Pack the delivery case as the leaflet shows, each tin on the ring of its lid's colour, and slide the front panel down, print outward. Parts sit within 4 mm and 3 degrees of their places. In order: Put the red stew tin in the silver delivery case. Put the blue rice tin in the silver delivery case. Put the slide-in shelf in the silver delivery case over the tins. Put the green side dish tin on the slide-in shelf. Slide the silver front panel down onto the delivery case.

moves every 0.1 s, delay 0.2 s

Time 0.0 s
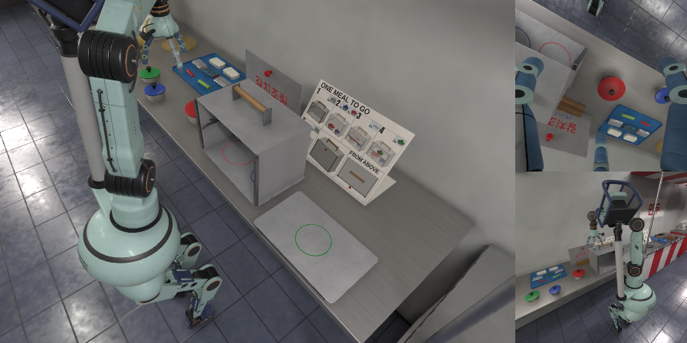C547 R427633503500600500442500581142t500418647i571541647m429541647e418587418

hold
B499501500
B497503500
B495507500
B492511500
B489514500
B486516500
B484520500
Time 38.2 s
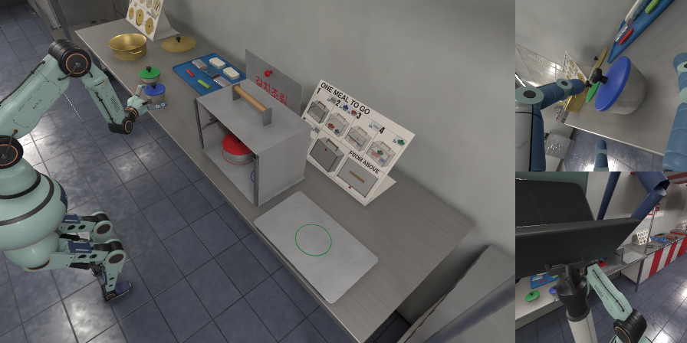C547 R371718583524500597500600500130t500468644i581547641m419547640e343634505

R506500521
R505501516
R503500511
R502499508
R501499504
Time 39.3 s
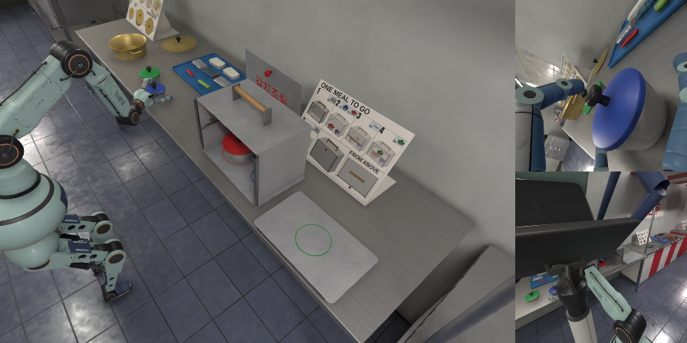C547 R374718594525500597500600500127t500470644i580546641m420547641e341637508

Rt500510500i486492506m513492506
Rt500513498i488493504m512493504
Rt500515496i491495503m509495503
Rt500517493i493496501m507496501
R500503501499500500500t500518493i494497501m506497501
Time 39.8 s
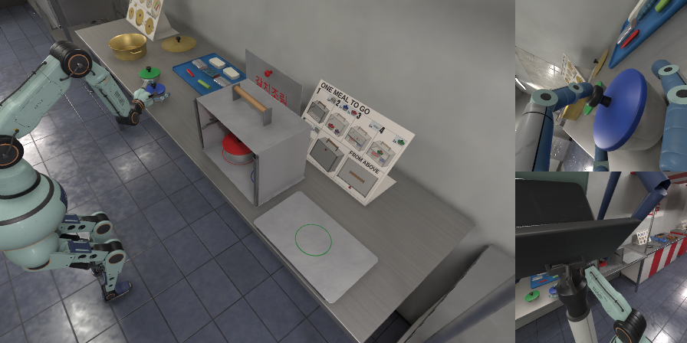C547 R374717594525500597500600500092t500481647i562536649m437536649e341637508

Rt500518492
Ri495497500m505497500
Rt500517493
Rt500516493i496498499m504498499
Rt500515494i496498499m505497500
Rt500503496i499499499m502499499
Rt500495498i493495500m509495501
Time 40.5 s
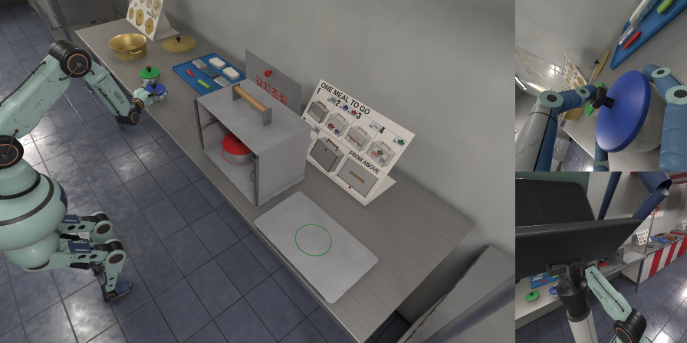C547 R374716594525499597500600501079t500485647i555532649m444533649e341636508

Rt500493498i490493501
Rt500493498i487493501m509496501
Rt500493499i485495501
Rt500495500i485497500
Rt500501501
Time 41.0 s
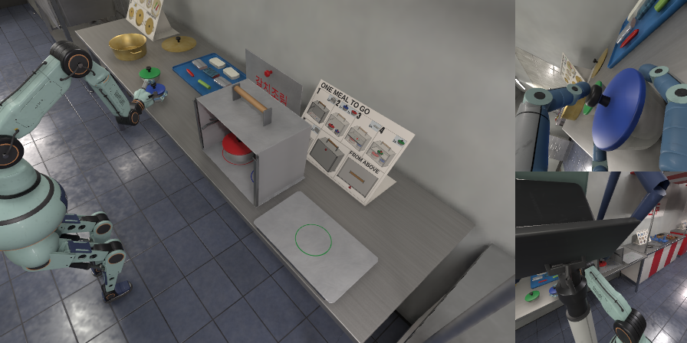C547 R374718594525500597500600500082t500474644i553527649m444528649e341637508

R500500500
hold
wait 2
Rt500506501
hold
Rt500506501
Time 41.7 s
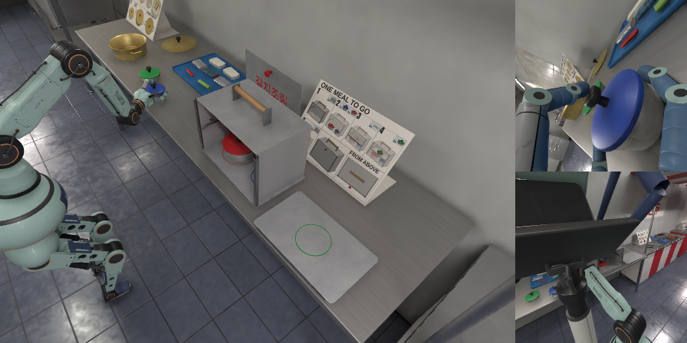C547 R374718595525500597500600500081t500475645i551527649m443528649e341637508

Rt500508500
Rt500510499
Rt500512497
hold
hold
Rt500501497
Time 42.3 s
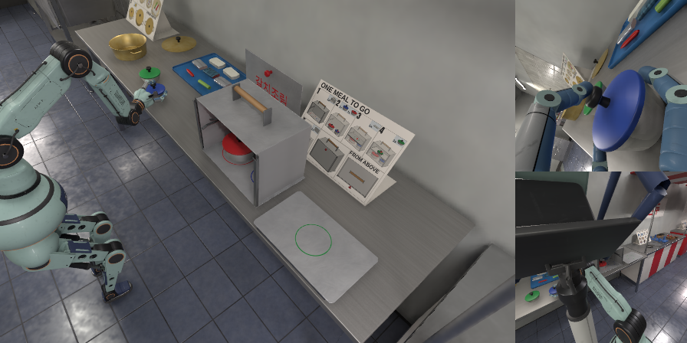C547 R374718594525500597500600500079t500480648i551529649m443530649e341637508

Rt500499496
Rt500498496
Rt500502496
Rt500506497i487497500
R499498500t500510499i487498500
R499495499
